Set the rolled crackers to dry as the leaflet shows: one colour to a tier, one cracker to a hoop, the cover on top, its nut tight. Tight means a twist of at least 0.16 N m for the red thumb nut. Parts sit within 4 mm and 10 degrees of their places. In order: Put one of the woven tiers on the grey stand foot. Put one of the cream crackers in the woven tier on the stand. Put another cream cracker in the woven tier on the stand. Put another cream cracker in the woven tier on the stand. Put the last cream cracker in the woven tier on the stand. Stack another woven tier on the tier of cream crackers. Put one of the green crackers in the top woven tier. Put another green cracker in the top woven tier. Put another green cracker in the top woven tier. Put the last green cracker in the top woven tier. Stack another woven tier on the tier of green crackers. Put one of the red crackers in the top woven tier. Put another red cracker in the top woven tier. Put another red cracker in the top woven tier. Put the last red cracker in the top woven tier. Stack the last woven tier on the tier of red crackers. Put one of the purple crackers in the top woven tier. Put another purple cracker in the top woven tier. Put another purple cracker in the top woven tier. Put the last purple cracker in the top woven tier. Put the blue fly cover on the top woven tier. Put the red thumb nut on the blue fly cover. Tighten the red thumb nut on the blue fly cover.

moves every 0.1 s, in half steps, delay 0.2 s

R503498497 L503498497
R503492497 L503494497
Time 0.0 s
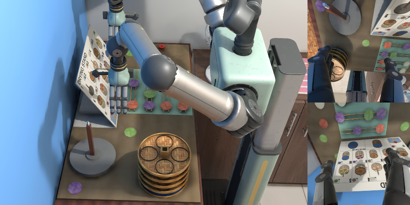C545 R464760613500600500499500400126t500425645i523574647m500574647r477574647e535671635 L473761521500600500501500600126t500576645i523426647m500426647r477426647e509675456

R502480498e495484497 L502482498e498486502
R502464498e493468497 L502466498e497468503
R502452498e495456495 L503452497e498456502
R503448497e497456495 L503448497e501456504
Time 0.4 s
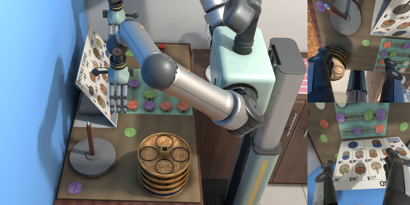C545 R464757613500600500499500400126t500425645i523574647m500574647r477574647e536670635 L473759521500600500501500600126t500576645i523426647m500426647r477426647e509674456

R503450497e497456495 L503450497e501458504
R503454497e495458495 L504456499e498460502
R502458498e493460497 L502458498e498460502
R502460498e493462497 L502460498e497462503
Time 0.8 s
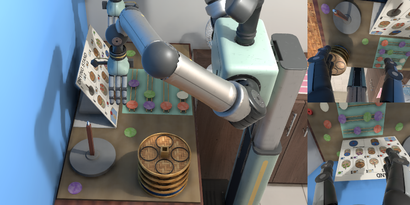C545 R464746613500600500499500400126t500425645i523574647m500574647r477574647e536660635 L473748521500600500501500600126t500576645i523426647m500426647r477426647e509664456

R503462497e493462497 L502462498e497462503
R503466497e492464500 L503468497e494464501
Re492478500 L503482497e494480501
hold
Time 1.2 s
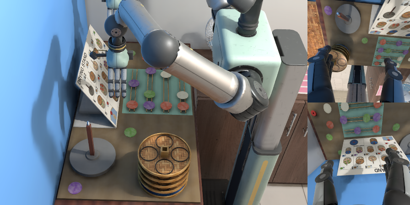C545 R464738613500600500499500400126t500425645i523574647m500574647r477574647e536651635 L473740521500600500501500600126t500576645i523426647m500426647r477426647e509655456

R502498500
hold
hold
hold
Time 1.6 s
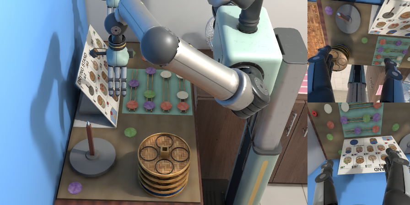C545 R464737613500600500499500400126t500425645i523574647m500574647r477574647e535648635 L473739521501600500501500600126t500576645i523426647m500426647r477426647e508652456

B499502508
B498506525
B497511542
B497514551
B497513550
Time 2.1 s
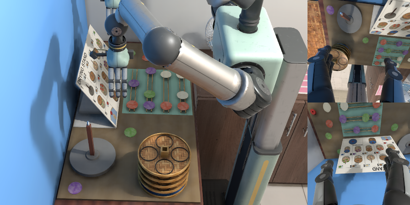C545 R461737609500600500502500400126t500425645i523574647m500574647r477574647e533648632 L474739517500600500498501600126t500576645i523426647m500426647r477426647e511652452

B497510540
L505498508 B498505521
hold
R502502516
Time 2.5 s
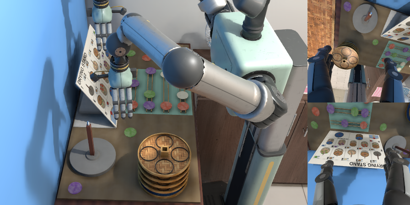C545 R452737581500600501516501401126t500425645i523574647m500574647r477574647e519648617 L477739492500600501483499599126t500576645i523426647m500426647r477426647e524652435

hold
hold
hold
hold
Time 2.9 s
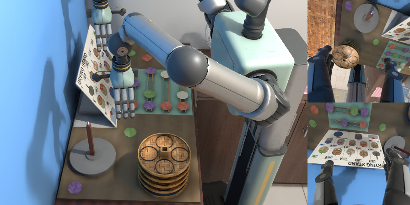C545 R452737583500600500517500401126t500425645i523574647m500574647r477574647e519648616 L478739494500600500483500599126t500576645i523426647m500426647r477426647e525652435

hold
hold
hold
hold
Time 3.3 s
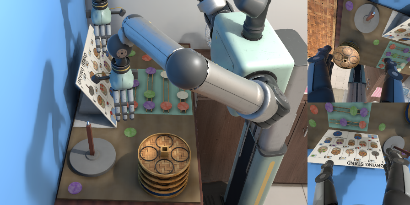C545 R452737581500600501517501401126t500425645i523574647m500574647r477574647e519648616 L478739492500600500483500598126t500576645i523426647m500426647r477426647e525652435

Li500497499r500497499
Li500489495r500489495
Li500483491r500483491
Li500485492r500485492
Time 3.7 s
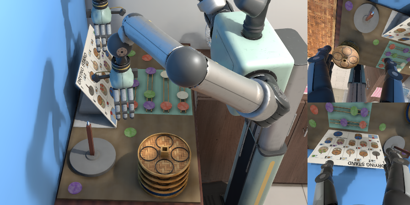C545 R452737582500600500517500401126t500425645i523574647m500574647r477574647e519648616 L478739493500600500483500598126t500576645i523425646m500426647r477425646e525652435

Li500484489r500484489
Li500487490r500487490
Li500490492r500490492
hold
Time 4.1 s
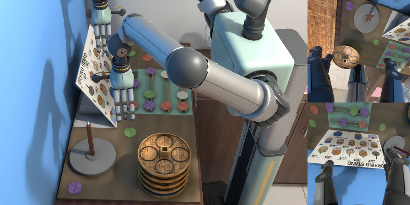C545 R452737581500600500517500401126t500425645i523574647m500574647r477574647e519648616 L478739493500600500483500598126t500576645i523407637m500426647r477407637e525652435

hold
Ri500503499r500503499
Ri500512495r500512495
Ri500518491r500518491
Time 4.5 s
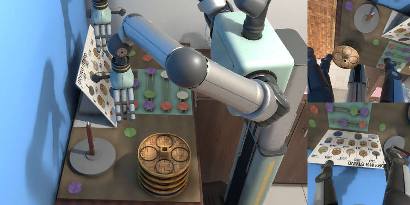C545 R452737582500600500517500401126t500425645i523574647m500574647r477574647e519648616 L478739493500600500483500598126t500576645i523397629m500426647r477397629e525652435

Ri500518490r500518490
Ri500518487r500518487
hold
hold
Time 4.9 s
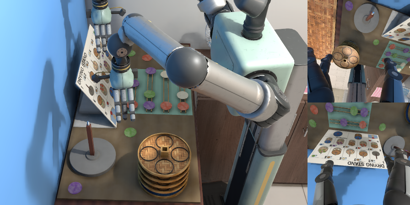C545 R452737582500600500517500401126t500425645i523593637m500574647r477593637e519648616 L478739493500600500483500598126t500576645i523397629m500426647r477397629e525652435

hold
R512516506t500501500 L492512506t500499500m500501500e494500516
R520536515500498500500t500504500i500503497m500496500r500503497 L478530515t500496500m500504500e487502532
R525550523500490500500t500507500m500493500 L465552523500498500500t500493500m500508500e471522541
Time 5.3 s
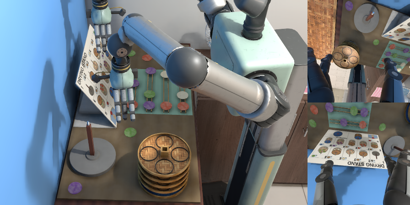C545 R452737582500600500517500401126t500424645i523600632m500574647r477600632e519648616 L478739493500600500483500598126t500575645i523397629m500426647r477397629e525652435

R529560529500480500500t500510500m500490500 L455572529500496500500t500490500m500510500e457544543
R535576537500464500500t500511500m500490500 L449592531500496502500t500489500m500510500e447566545
R541586545500452500500t500509500m500490500 L451600529500496502500t500491500m500510500e447574545
R549592551500446500500t500508499m500489499 L459600525500496502500t500493500m500510500
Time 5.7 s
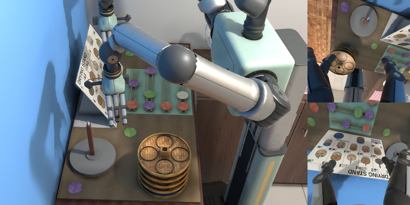C545 R458750587500600501528500404114t500433645i523599632m500565647r477599632e520652623 L469752498501600500481500598113t500567645i523397629m500436647r477397629e519657443

R554592557500446502500t500506499m500489499 L470590519t500494500m500511500
R556590561500446502500t500506500m500489500 L484570510502498502500t500494499m500511500
R558584562500446500500t500507500m500490498 L496548504t500493499m500511497
R560578566500446500500t500508500m500489494 L500524500500498502500t500493499m500511492
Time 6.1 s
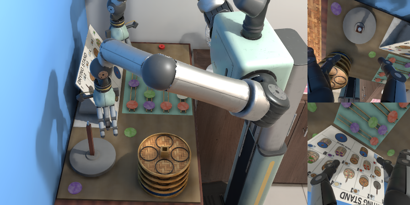C545 R467770599500600500563500422091t500442645i523599632m500551646r477599632e524661633 L460773504501600499479501598092t500558646i523397629m500448647r477397629e510671452

R562574568500446502500t500509499 Lt500492500m500511489
R566568574500446502500t500509499m500495494 Lt500491499m500505494
R568562576502446500500t500509495m500497495 L504498498t500491495m500504493
R570558580502444500500t500509492e549516527 Lt500491492m500503495
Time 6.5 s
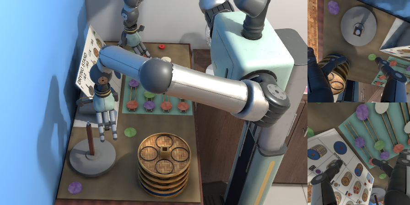C545 R480787614500600500588500453071t500450645i523599632m500539641r477599632e532671645 L460778504500600500478500597069t500550645i523397629m500463638r477397629e508676453

R570554582502444500500t500506494m500498498e538494511 Lt500491489
R574552582502444500500t500502503i500502498m500495498r500502498e530482503 Lt500495493
R576550582502446500500t500499501i500503497m500501500r500503497e520482499 Lt500497495
R574548584500446500500t500502496m500501500 Lt500498496
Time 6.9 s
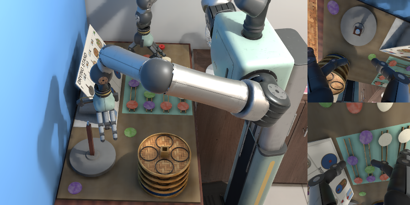C545 R494800631500600500600500493058t500460639i523599632m500536637r477599632e543675651 L460778504500600500478500597054t500538636i523397629m500467633r477397629e508676453

R574550584500448500500t500503498i500503497m500498500r500503497 Lt500498498
R564546570500456500500t500500497i500504496m500501500r500504496 Lt500500503i500502502m500504499r500502502
R558540560500466500500t500500497i500503498r500503498 Lt500501502i500500501m500500499r500500501
R551540553500482502500i500502498r500502498 Lt500499500m500501500
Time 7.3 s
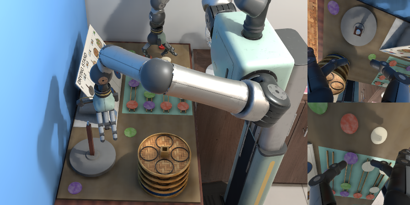C545 R510812649500600500595500531055t500462638i523598633m500534636r477598633e546672651 L460778504500600500478500597050t500535631i523397629m500467632r477397629e508676453

R547542551502494502500i500504496r500504496 Lt500499497m500498500
R537540541
R525532527 Li500499499r500499499
R514518512
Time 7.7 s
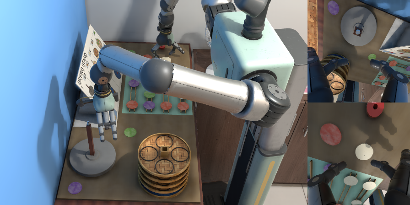C545 R520821661499600500590501543056t500462635i523600631m500536636r477600631e547676653 L460778504500600500478500597049t500535632i523399630m500468632r477399630e508676453

hold
Li500498498r500498498
hold
hold
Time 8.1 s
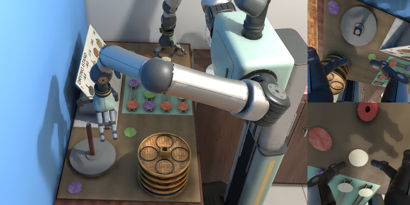C545 R522825664499600500590501543056t500462635i523602629m500536636r477602629e547680654 L460778504500600500478500597050t500535630i523399631m500467632r477399631e508676453

hold
L504496498
R502496498 L506496496
hold
hold
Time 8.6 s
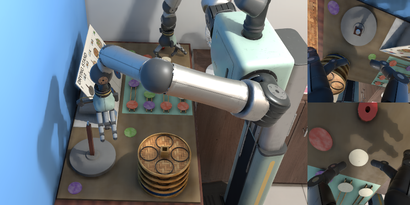C545 R522825664499600500591501543056t500462635i523602629m500536636r477602629e547680654 L460777504500600500478500597050t500535630i523399631m500467632r477399631e508676453

hold
hold
L516494494500496498500
L532488485500490496500
L549484477502476492500
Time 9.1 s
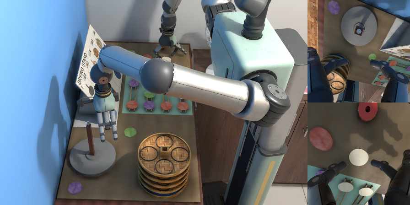C545 R522824664499600500591501543056t500462635i523602629m500536636r477602629e547680654 L460777504500600500478500597050t500535630i523399631m500467632r477399631e508675453

R504496498500500500500 L563486470502462484500
L575488466503450478500
L585488464505442474500
L589490460509440474500
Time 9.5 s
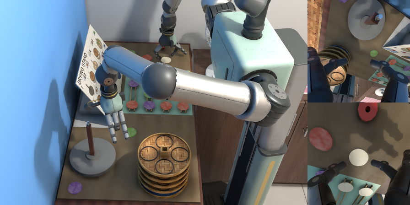C545 R522824663499600500591501543056t500462635i523602629m500536636r477602629e547680654 L470775500507600501461502592050t500535630i523399631m500467632r477399631e509674444

L593496457511438476500
L595498455513438476500
L595500455517440478500e561546374
R502498498 L593502455519440479500
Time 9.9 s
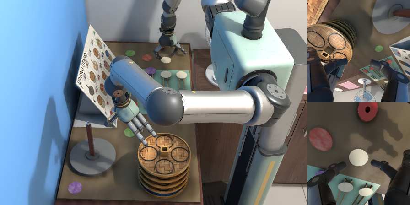C545 R522824664499600500591501542056t500462635i523602629m500536636r477602629e547680654 L488773492521597513426507567050t500535630i523399631m500467632r477399631e514680423

L589506458520442483500
L579512464520450485500
L563516470516460490500
L543522481510474494500
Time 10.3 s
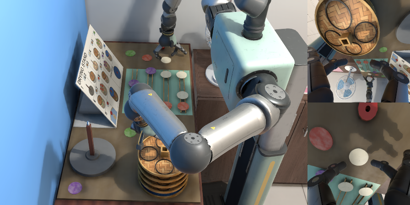C545 R522824663499600500591501542056t500462635i523602629m500536636r477602629e547680654 L508774483523590537405513529050t500535630i523399631m500467632r477399631e531691395

L524526491506488498500
L510518498
hold
hold
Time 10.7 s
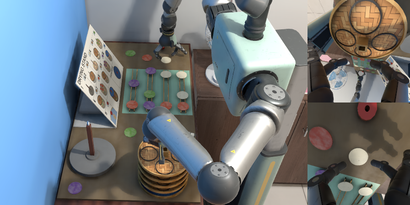C545 R522824663499600500591501542056t500462635i523602629m500536636r477602629e547680654 L517778479519585548402516510050t500535630i523399631m500467632r477399631e545699384

hold
hold
hold
L502516496t500499500i500499499m500502500r500499499
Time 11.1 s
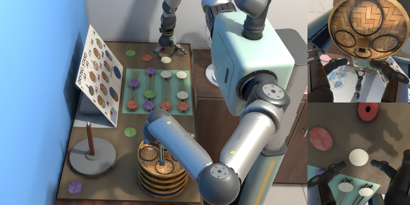C545 R522824663499600500591501543056t500462635i523602629m500536636r477602629e547680654 L517779479519585549402516510050t500535630i523399631m500467632r477399631e545700383

L500534496t500497500i500501501m500505499r500501501
L500538496t500497499i500498498m500503499r500498498
L500532496t500499499i500498498r500498498
L504524498m500502500e494504500
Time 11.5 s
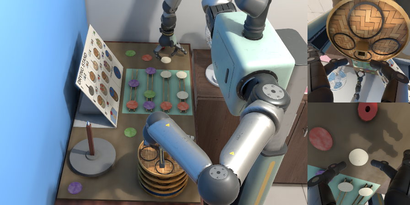C545 R522824663499600500591501543056t500462635i523602629m500536636r477602629e547680654 L517783479519585549402516510048t500534630i523400631m500469632r477400631e545701384

L506516498t500497499m500504500
L504510498t500494500i500497497m500505500r500497497
Lt500491500m500506500r500497497
L502502500t500489500m500508500
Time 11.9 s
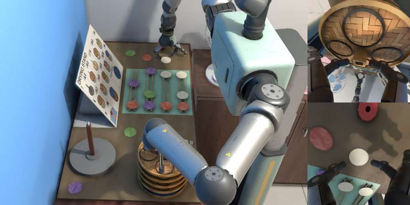C545 R522824663499600500591501542056t500462635i523602629m500536636r477602629e547680655 L517788479519585549402516510043t500532629i523400632m500472631r477400632e544703384

Lt500489500m500505500
L502502498m500505500
Lt500504499i500497497m500503499
Lt500503498i500499499m500507497r500499499
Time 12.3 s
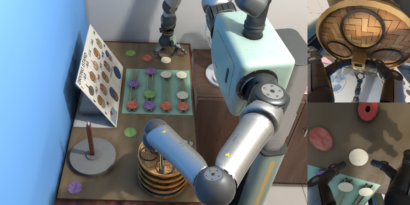C545 R522824663499600500591501542056t500462635i523602629m500536636r477602629e547680655 L517789479519585549402516510027t500523630i523401632m500478631r477401632e543704384

L504500498i500503502m500507496r500503502
L502492498t500498498i500504503m500507497r500504504
L502482498t500496499i500504503m500505499r500504503
L504478498i500502501r500502502
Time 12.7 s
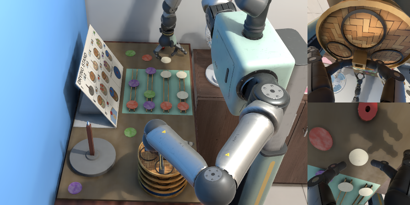C545 R522824663499600500591501542056t500462635i523602629m500536636r477602629e547680655 L517789479519585549402516510026t500525629i523403634m500481630r477403634e543704384

L502478500r500503502
L494476502t500496498i500499499m500505498
L484472504r500501501
L466468507
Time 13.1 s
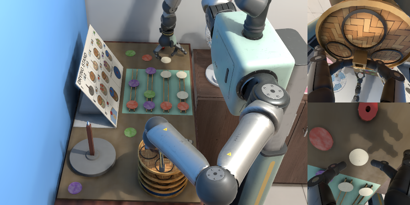C545 R522824663499600500591501543056t500462635i523602629m500536636r477602629e547680655 L517786479519585549402516510025t500524629i523411640m500481631r477407638e544702384

L448462513
L429456522
L419456526
L415452528e445466553
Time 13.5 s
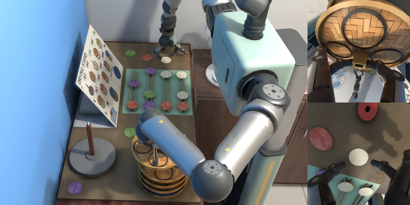C545 R522824663499600500591501542056t500462635i523602629m500536636r477602629e547680655 L510779481519585549402516510025t500524629i523413641m500481631r477410639e540699387

L415450530500502500500
L411450530
L407458529
L403474527
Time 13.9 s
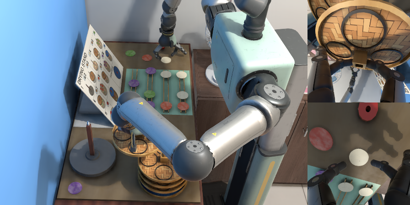C545 R522824663499600500591501543056t500462635i523602629m500536636r477602629e547680654 L491769487520585548402516511025t500524629i523413641m500481631r477410639e528692398

L399492525
L397502525
L399506523500500502500
L411506520
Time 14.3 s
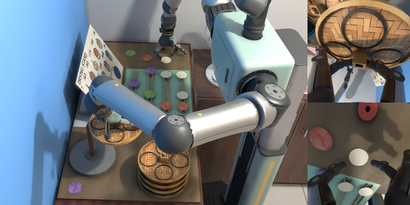C545 R522824663499600500591501543056t500462635i523602629m500536636r477602629e547680654 L469763493520585548402517511025t500524629i523413641m500481631r477410639e516688414

L428508516
L450508509
L468508505
L486504500
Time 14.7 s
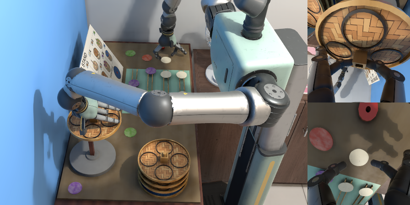C545 R522824664499600500591501543056t500462635i523602629m500536636r477602629e547680654 L450765499520585548402517512025t500524629i523413641m500481631r477410639e507688436

hold
hold
hold
hold
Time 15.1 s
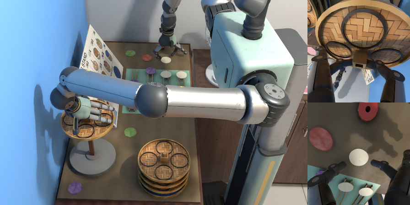C545 R522824663499600500591501543056t500462635i523602629m500536636r477602629e547680654 L445767500520585548402516511025t500524629i523413641m500481631r477410639e506689443

L504500500
L504504498
L504508496
L504510494
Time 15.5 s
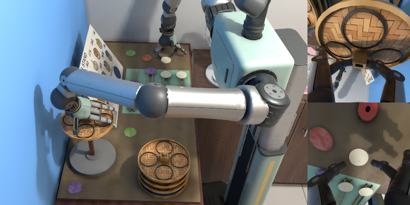C545 R522824663499600500591501542056t500462635i523602629m500536636r477602629e547680654 L445767500520585548402516511025t500524629i523413641m500481631r477410639e506689442

L504510496
L504510498
L504510500
L504510500
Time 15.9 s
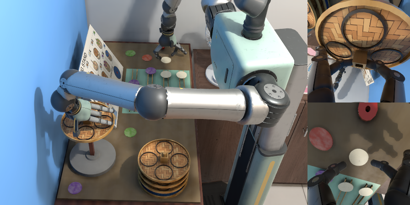C545 R522824663499600500591501542056t500462635i523602629m500536636r477602629e547680654 L445769499520585548402516511025t500524629i523413641m500481631r477410639e505690442

L504510498
L504510496
L504508496
L504508498
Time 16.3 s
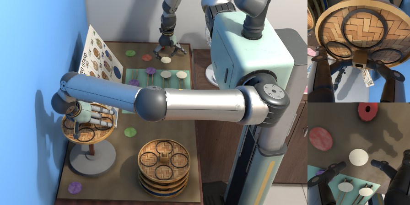C545 R522824663499600500591501542056t500462635i523602629m500536636r477602629e547680654 L445772499520585548402516511025t500524629i523413641m500481631r477410639e505692442

L504510498
L504510498
L504510498
hold
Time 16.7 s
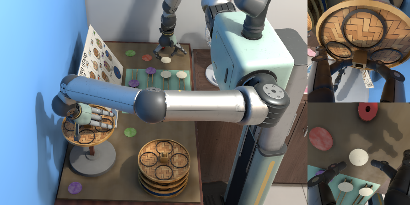C545 R522824663499600500591501542056t500462635i523602629m500536636r477602629e547680654 L445774499520585548402516511025t500524629i523413641m500481631r477410639e505693442

hold
L504498498
hold
hold
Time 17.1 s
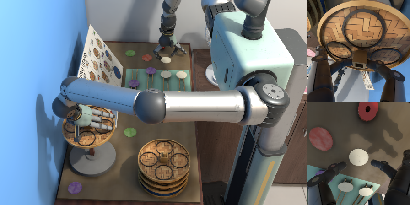C545 R522824663499600500591501542056t500462635i523602629m500536636r477602629e547680654 L445776499520585548402516511025t500524629i523413641m500481631r477410639e505694442

L504512500
L504534500500498500500
L504550498
L502558498
L504564496
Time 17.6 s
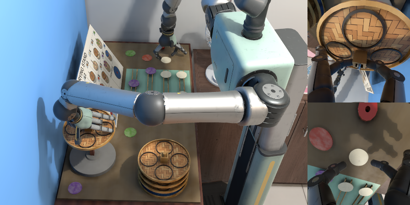C545 R522824663499600500591501542056t500462635i523602629m500536636r477602629e547680654 L445781499519585549402516511025t500524629i523413641m500481631r477410639e504696442

L506568494
L504572496
L502572496t500497499m500506497
L502570496
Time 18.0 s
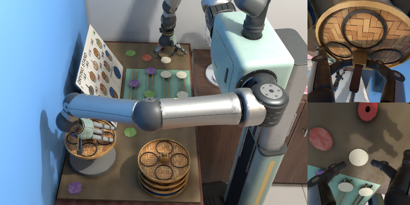C545 R522824664499600500591501542056t500462635i523602629m500536636r477602629e547680654 L445795499520585549402516511025t500524629i523413641m500481631r477410639e504705444

L504568496
L504558496
L504550496
L504534496
